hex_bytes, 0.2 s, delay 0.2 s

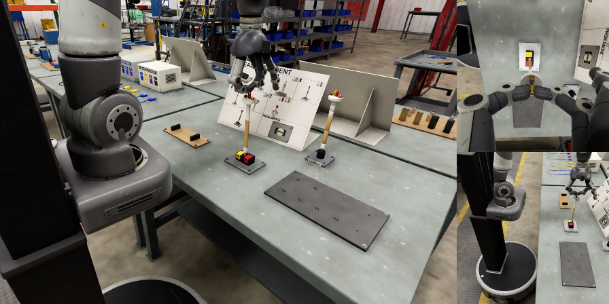R 68 243 804, 3 100 4, 70 -5 71, 2, tips 0 -15 157, 30 100 174, 0 10 159, -30 100 173. Camera 504, 1 50 87, 100 -2 0

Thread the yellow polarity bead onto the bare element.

7F87F781E800800800FFF8008008008008008008007F1802800800800
